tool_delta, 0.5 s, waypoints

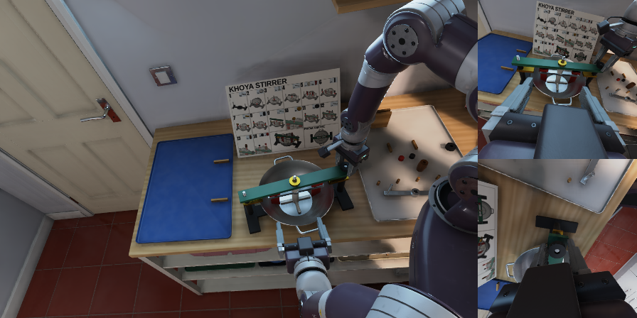R 203 771 489, 0 100 0, 52 0 -85, 40. L 33 709 279, -5 40 92, 100 0 5, 94. Base. Camera 937, -14 80 58, 98 18 0

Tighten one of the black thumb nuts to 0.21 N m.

R500499501501500385500 L500500500500500500500 B499500500
